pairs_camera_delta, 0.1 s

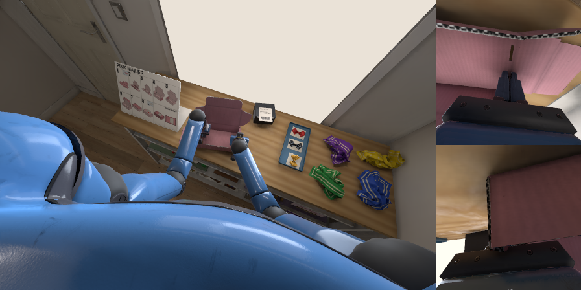R 122 -45 927, 11 -26 96, -99 -15 7, 15. L -86 -62 949, 4 29 96, -98 -18 10, 7. Camera 825, 0 -47 -88

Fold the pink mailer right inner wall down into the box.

R: position x=+5 y=+8 z=+17 rotation rx=+0.6 ry=+0.6 rz=+0.2 grip=-1 | L: position x=-1 y=+4 z=+6 rotation rx=-0.5 ry=+0.0 rz=+0.2 grip=-1
